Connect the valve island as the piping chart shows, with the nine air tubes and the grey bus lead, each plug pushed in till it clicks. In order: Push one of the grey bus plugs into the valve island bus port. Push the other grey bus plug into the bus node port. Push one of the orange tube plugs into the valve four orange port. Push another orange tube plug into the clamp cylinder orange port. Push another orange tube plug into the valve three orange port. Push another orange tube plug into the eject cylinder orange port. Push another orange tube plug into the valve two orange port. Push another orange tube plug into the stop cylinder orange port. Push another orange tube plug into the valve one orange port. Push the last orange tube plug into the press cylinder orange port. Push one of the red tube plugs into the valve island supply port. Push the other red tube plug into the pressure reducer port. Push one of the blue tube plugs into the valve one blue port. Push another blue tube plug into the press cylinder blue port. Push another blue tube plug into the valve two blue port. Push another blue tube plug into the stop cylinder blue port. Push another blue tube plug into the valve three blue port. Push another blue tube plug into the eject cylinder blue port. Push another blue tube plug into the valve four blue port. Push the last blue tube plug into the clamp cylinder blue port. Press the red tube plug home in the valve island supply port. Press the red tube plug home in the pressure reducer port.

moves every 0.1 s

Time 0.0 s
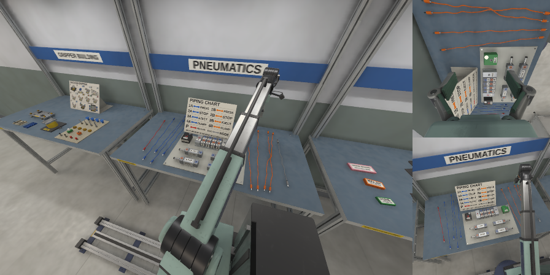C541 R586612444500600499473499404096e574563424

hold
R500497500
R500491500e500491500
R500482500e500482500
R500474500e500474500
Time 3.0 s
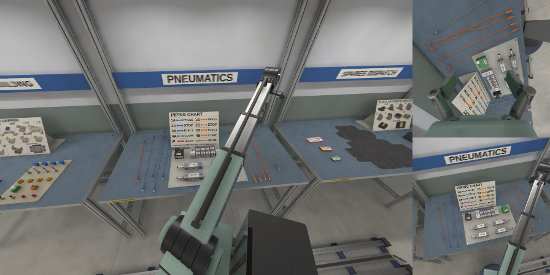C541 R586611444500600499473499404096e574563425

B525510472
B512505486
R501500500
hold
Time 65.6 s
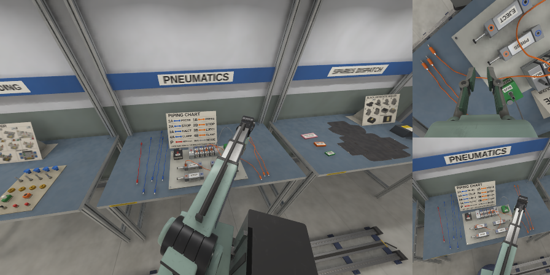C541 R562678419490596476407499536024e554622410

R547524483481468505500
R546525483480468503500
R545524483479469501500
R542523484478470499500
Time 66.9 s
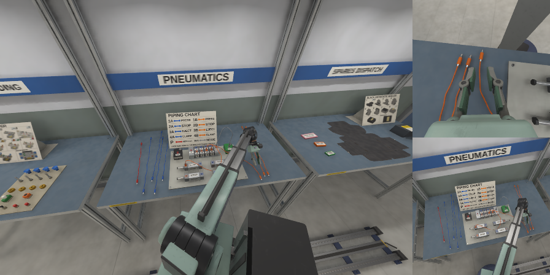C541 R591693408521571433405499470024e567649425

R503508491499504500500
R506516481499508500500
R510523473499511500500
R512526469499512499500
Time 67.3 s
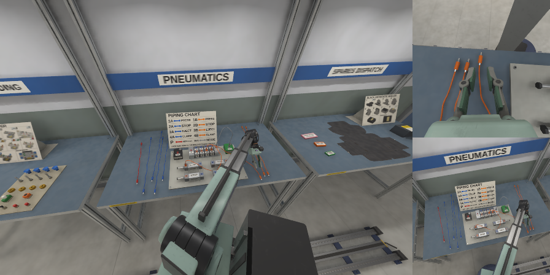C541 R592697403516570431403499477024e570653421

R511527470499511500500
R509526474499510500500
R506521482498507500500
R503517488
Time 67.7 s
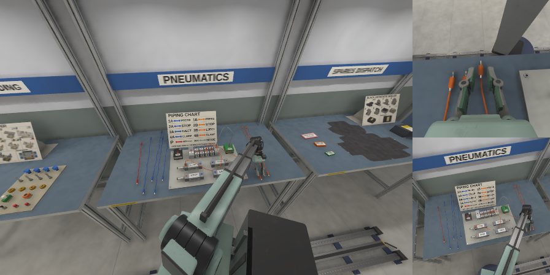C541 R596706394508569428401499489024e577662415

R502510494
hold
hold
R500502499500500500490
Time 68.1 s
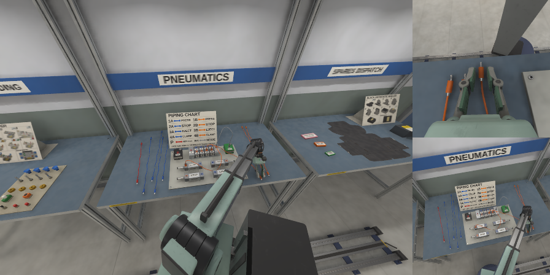C541 R596708393507568427401499490024e578664414

R500502499500500500490
R500502499500500500490
R501502499500500500492
R501502499500500500493
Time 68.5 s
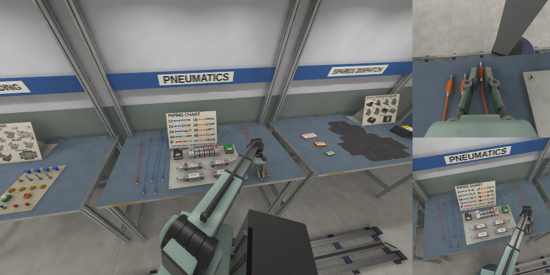C541 R596708393507568427401500490011e578664414

R501502499500500500493
R500502499500500500494
R500502499500500500495
R500500500500500500495
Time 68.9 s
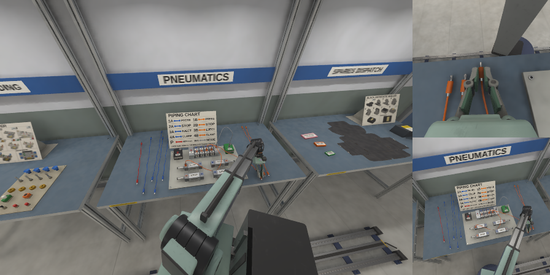C541 R596708393507568427400500490010e578664414

R500492501502500500500
R499480503506499501500
R492464505514497502500
R483451506522495503500
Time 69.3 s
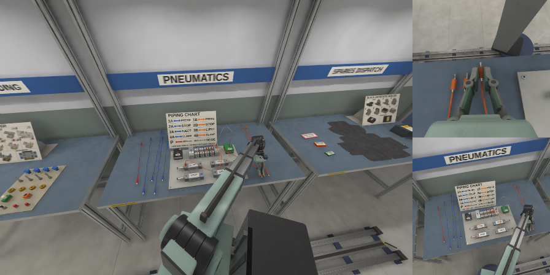C541 R595700394507575435401499488010e577656412

R472447505528493504500
R465448503532491505500
R461453501534489507500
R459457500535488509500
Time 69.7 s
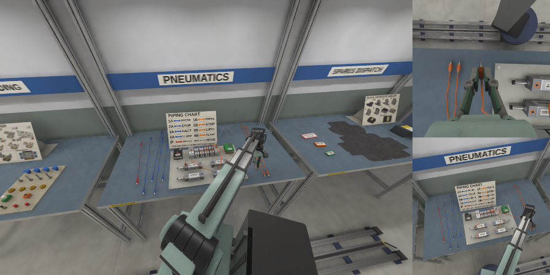C541 R583683395507594468403499477010e566631395

R458460500535488510500
R458462500534488511500
R456466500534488512500
R454472499533488514500
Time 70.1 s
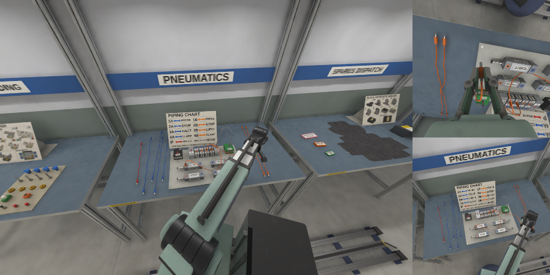C541 R570671395498600503407499464010e556616373

R452483500533488515500
R451496502533488516500
R453516504532487517500
R457534505530488518500
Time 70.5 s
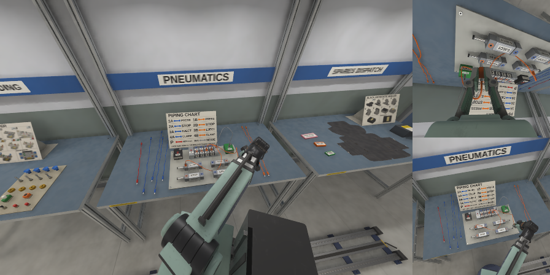C541 R553669396478590538413499451010e550619354

R468548503524491515500
R478552501517494511500
R489545500510496506500
R495535500504498503500
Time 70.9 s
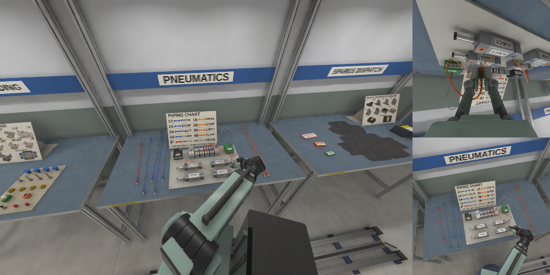C541 R544685396461574555418500443010e549639346

R499520500
hold
R500503500
hold
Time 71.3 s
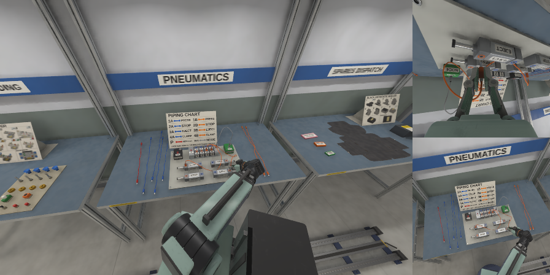C541 R544690396460573556418499442010e550644346

hold
R500505499
R500510499
R500512499
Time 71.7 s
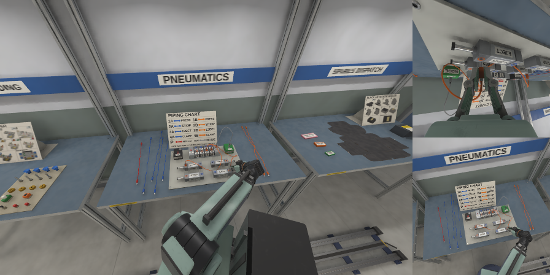C541 R544691396460573556418499442010e550645346

R500511499
R500509499
R500507499
R500506499
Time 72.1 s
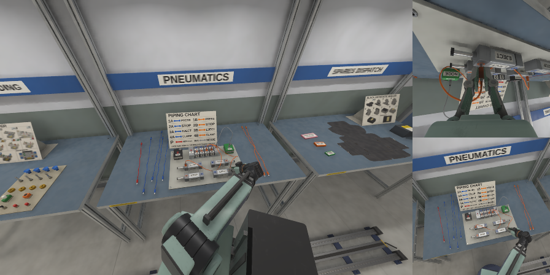C541 R544695396460572556418499442010e550648346

hold
hold
hold
R500505499
R500509499
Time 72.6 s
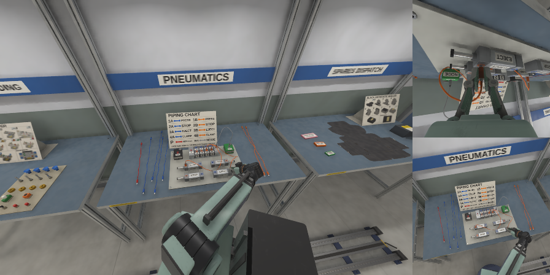C541 R544696396460572556418500442010e550648346

R499511499
R499512499
R499510499
R499508499
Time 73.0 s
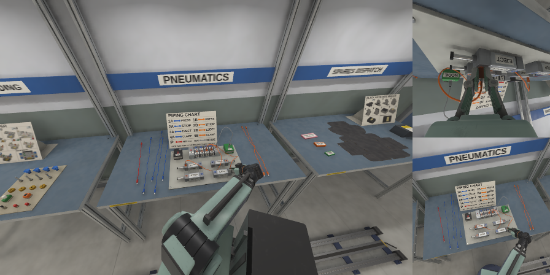C541 R544697396460571558418500443010e550650346

R499504499
R499501500
R499500500
hold
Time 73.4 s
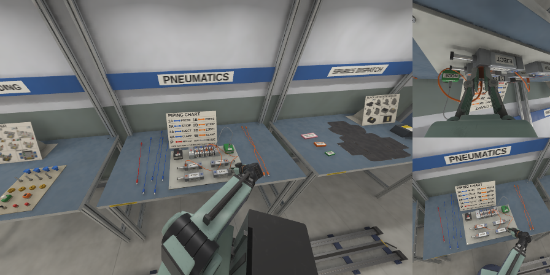C541 R544697396460572556418500442010e550649346

R500500499
hold
hold
R500500499499500500514
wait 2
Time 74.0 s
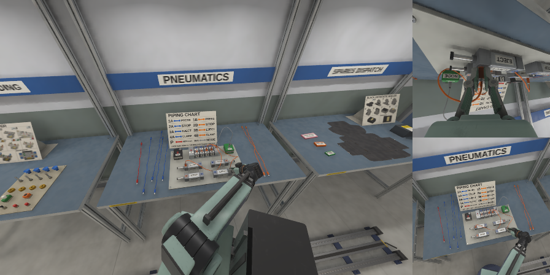C541 R544697396460573556418499442017e550649346

hold
hold
hold
R502495496
R507487489
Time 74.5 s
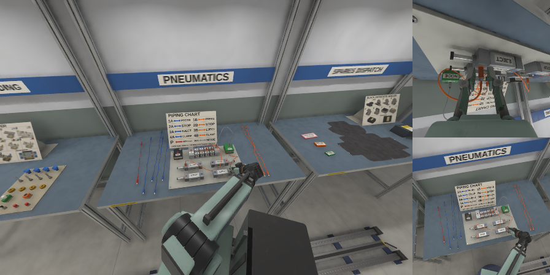C541 R544696395460573555418499442024e550649346

R514475487499503499500
R522464490497507497500
R525459503493515496500
R525461518489523495500
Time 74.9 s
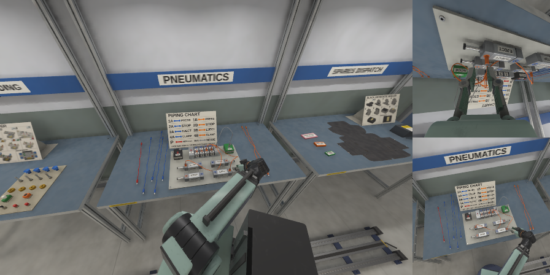C541 R551684393468577555413499452024e552639343

R522467531487529495500
R520472539486532495500
R518477542485533496500
R516481543485533497500
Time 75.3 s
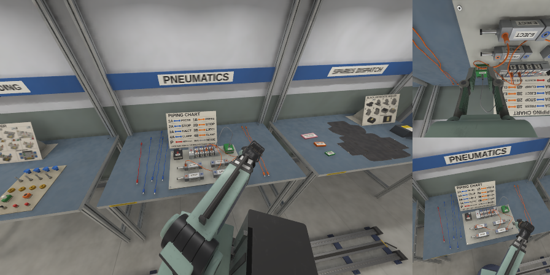C541 R557675404490586549402498482024e548626356

R515486544485533499500
R515491543485533501500
R516494543485534502500
R515497543486534504500
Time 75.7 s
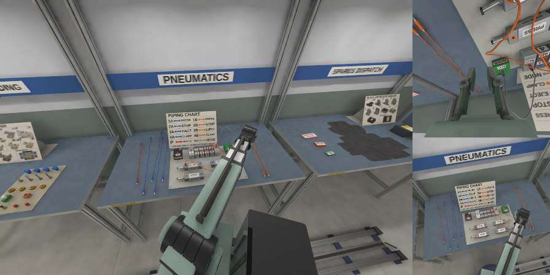C541 R563671419506594533402499521024e546619379

R515499543486533505500
R515501542487533507500
R515503543487533508500
R514505543488533509500
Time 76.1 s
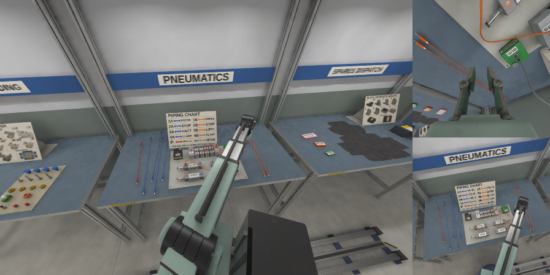C541 R568671435508599512422499562024e552617404

R513507544489533510500
R513509543490533511500
R514510543491533513500
R515510543492533514500
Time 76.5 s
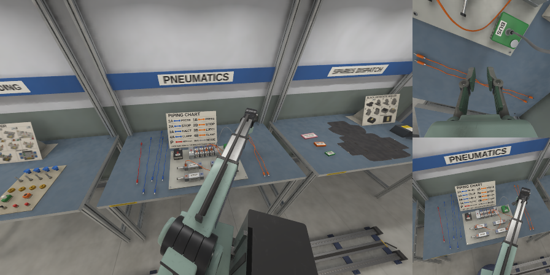C541 R573674450496600499452499588024e562618427

R515510543494533514500
R515510543496532514500
R514511542497532515500
R514513542499533515500
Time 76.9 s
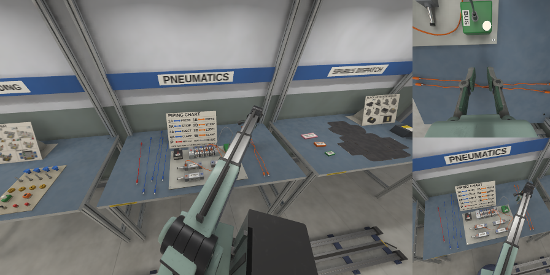C541 R577677463480598498484499599024e577622443

R514513541500533516500
R513512541501533515500
R514512540503533515500
R513513540505533515500
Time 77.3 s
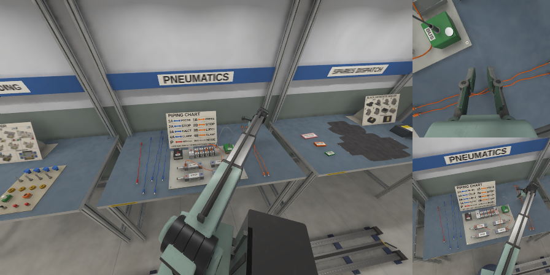C541 R582682479462592512528500596024e590629451

R512513540506533514500
R512512541507533513500
R513513541509533512500
R513513541510533512500
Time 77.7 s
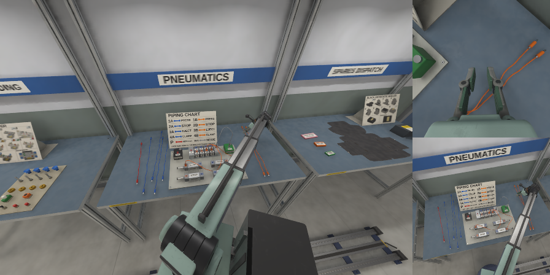C541 R586686492457585532559500581024e598637453

R513512541512533511500
R512511542513533510500
R511511541513533508500
R511511541514533507500
